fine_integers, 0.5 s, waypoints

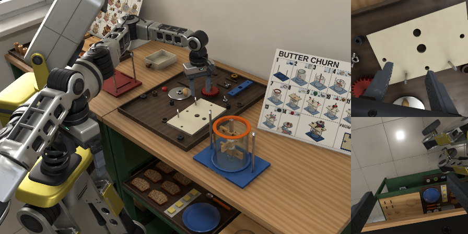R 250 -198 332, 0 0 -100, -91 41 0, 110. L 305 482 117, 1 0 -100, -80 -61 0, 50. Base. Camera 756 -806 970, -33 75 -58, 93 35 -7
24951,-19839,33161,17083,-26333,13,11000,30544,48190,11670,-28147,13936,-108,4959,0,0,0

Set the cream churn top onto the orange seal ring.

24946,-19838,33160,17081,-26334,20,11000,27199,52017,6464,-28714,12811,-130,3960,0,3,3
